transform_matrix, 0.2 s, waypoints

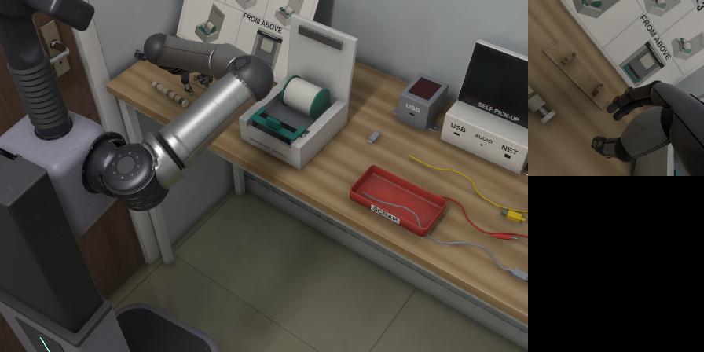R 490 22 83, 1 -2 -100, 99 -17 1, 33, tips 13 17 104, 20 62 105, 5 63 106, -8 34 55. Base. Camera -464 -795 1095, 56 38 -74, 51 -86 -5
matrix: 0.169 0.986 0.009 0.490 0.986 -0.168 -0.017 0.022 -0.015 0.012 -1.000 0.083; gripper: 0.033; thumb: 0.013 0.017 0.104; index: 0.020 0.062 0.105; middle: 0.005 0.063 0.106; ring: -0.008 0.034 0.055
base: 0.000 0.000 0.000

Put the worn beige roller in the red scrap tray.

matrix: 0.183 0.983 0.003 0.498 0.983 -0.183 -0.004 0.084 -0.004 0.004 -1.000 0.070; gripper: 0.034; thumb: 0.013 0.016 0.104; middle: 0.004 0.063 0.106; ring: -0.008 0.034 0.056
